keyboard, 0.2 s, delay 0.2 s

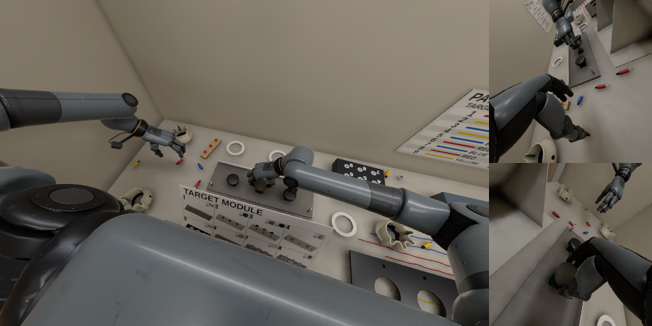R 67 613 292, 0 100 0, -96 0 28, 46, tips 17 15 124, 26 77 125, 6 77 124, -14 43 56. L -308 555 402, 0 100 0, -100 0 -7, 70, tips 17 -4 124, 27 -90 125, 6 -90 125, -13 -40 66. Base. Head 17 57. Camera 688, 0 84 54, 100 0 0

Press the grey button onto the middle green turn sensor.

R> f5 s1 x15 L> x1
